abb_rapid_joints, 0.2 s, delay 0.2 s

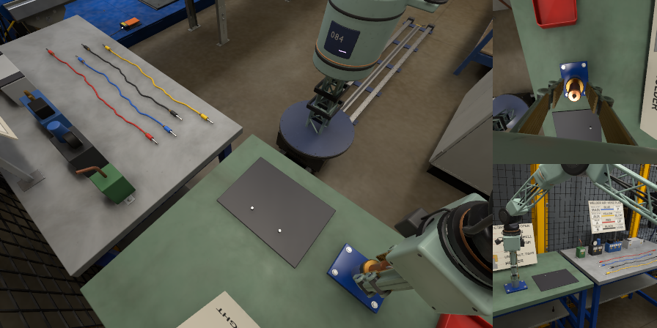R joints -30 59 70 0 52 133, 872 479 87, -2 0 -100, 97 -25 -2, 59. Torso joints 222. Camera 1090 322 588, -40 -34 -85, -66 75 0
MoveAbsJ [-29.5,59.3,69.8,0.4,52.0,133.4], vmax, fine, tool0;
g_MoveTo 59.0;
Set_torso [221.6];

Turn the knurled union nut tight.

MoveAbsJ [-29.5,59.1,69.8,0.3,52.2,133.5], vmax, fine, tool0;
g_MoveTo 80.0;
